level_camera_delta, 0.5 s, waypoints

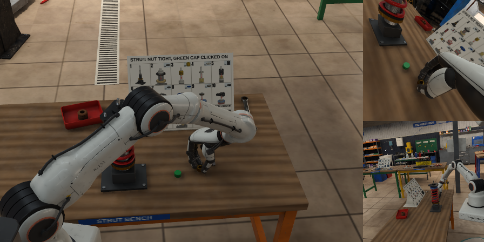R 94 1140 1157, -3 100 -2, -65 -1 76, 14, tips 22 47 177, 34 83 178, 8 81 178, -14 57 88, -30 57 79. Base. Camera 1861, 1 63 78, 100 -2 0

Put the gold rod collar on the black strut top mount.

R497452500501500501486t501516496i498492497m500493497r499502493l500502495 B500500500
